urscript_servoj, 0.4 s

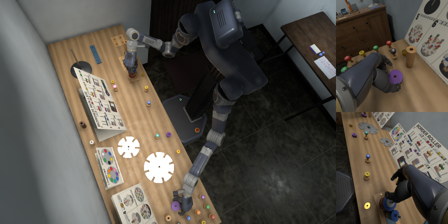R joints 73 24 -46 105 59 -107 -43, 380 -278 158, -14 13 -98, 72 70 -1, 24, tips 15 20 125, 15 75 126, 6 43 74, -10 41 66, -21 39 60. L joints 69 35 -44 61 0 -51 74, 496 623 46, 42 -2 -91, -4 -100 0, 43, tips 15 -7 124, 16 -86 125, 6 -43 74, -10 -40 66, -21 -39 59. Torso joints 650. Base. Camera 656 430 1393, -26 -26 -93, -89 44 13
servoj([1.2779, 0.4261, -0.8082, 1.8284, 1.0325, -1.8602, -0.7531]) # right
rq_move(190) # right
set_thumb([0.015, 0.020, 0.125]) # right
set_index([0.015, 0.075, 0.126]) # right
set_middle([0.006, 0.043, 0.074]) # right
set_ring([-0.010, 0.041, 0.066]) # right
set_little([-0.021, 0.039, 0.060]) # right
servoj([1.1968, 0.6168, -0.7646, 1.0701, -0.0018, -0.8831, 1.2879]) # left
rq_move(142) # left
set_thumb([0.015, -0.007, 0.124]) # left
set_index([0.016, -0.086, 0.125]) # left
set_middle([0.006, -0.043, 0.074]) # left
set_ring([-0.010, -0.040, 0.066]) # left
set_little([-0.021, -0.039, 0.059]) # left
set_torso([0.650])
set_base([0.000, 0.000, 0.0000])

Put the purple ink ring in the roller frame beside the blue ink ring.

servoj([1.1811, 0.1453, -0.8936, 2.0901, 0.7225, -1.7479, -0.4102]) # right
rq_move(191) # right
set_thumb([0.014, 0.019, 0.125]) # right
set_index([0.014, 0.075, 0.126]) # right
set_ring([-0.010, 0.040, 0.066]) # right
rq_move(141) # left
set_thumb([0.015, -0.008, 0.124]) # left
set_base([0.000, 0.000, -0.0001])
